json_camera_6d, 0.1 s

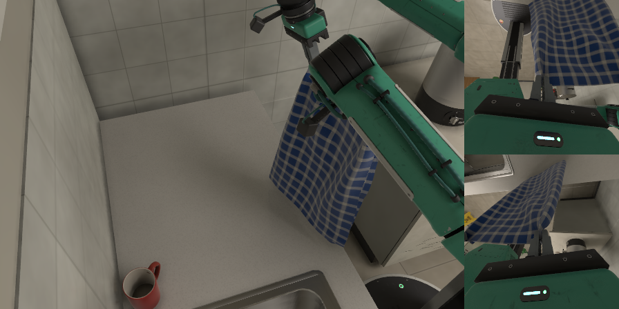R 188 -203 839, 39 70 61, -31 -52 80, 4. L 258 -54 691, 50 32 81, -30 -81 51, 4. Camera 973, 1 -66 -75
{"right": {"position": [0.188, -0.203, 0.839], "rotation": [-0.870, 0.492, -0.012, -0.306, -0.522, 0.796], "gripper": 0.004}, "left": {"position": [0.258, -0.054, 0.691], "rotation": [-0.817, 0.489, 0.305, -0.296, -0.810, 0.507], "gripper": 0.004}}

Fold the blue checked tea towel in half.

{"right": {"position": [0.187, -0.203, 0.839], "rotation": [-0.871, 0.491, -0.010, -0.303, -0.522, 0.797], "gripper": 0.001}, "left": {"position": [0.257, -0.053, 0.690], "rotation": [-0.818, 0.488, 0.304, -0.294, -0.809, 0.509], "gripper": 0.006}}
